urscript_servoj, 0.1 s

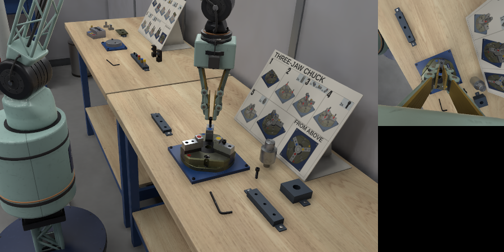R joints 35 22 112 0 45 84, 562 -378 143, 0 0 -100, 87 -49 0, 10. Torso joints 28. Base. Camera 53 -1352 717, 35 79 -50, 92 -39 3
servoj([0.6172, 0.3879, 1.9634, -0.0020, 0.7908, 1.4660])
rq_move(240)
set_torso([0.028])
set_base([0.000, 0.000, 0.0000])

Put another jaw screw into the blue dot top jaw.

servoj([0.6155, 0.3909, 1.9649, -0.0022, 0.7865, 1.4678])
rq_move(255)
